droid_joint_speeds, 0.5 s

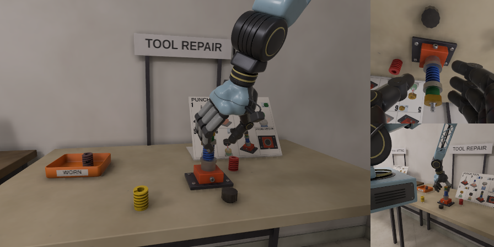R joints 2 52 39 121 -121 29 20, 635 329 985, 40 21 -89, -42 91 2, 61, tips 0 -43 176, 30 41 178, 0 41 178, -30 41 178. Torso joints 689. Camera 90 371 1124, 98 11 -18, 11 -99 1

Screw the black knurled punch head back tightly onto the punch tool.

[-0.01, 0.16, -0.04, -0.19, 1.20, 0.01, -1.28, 0.59, 0.000, 0.000, 0.000, 0.000, 0.000, 0.000, 0.000, 0.000, 0.000, 0.000, 0.000, 0.000, -0.001]
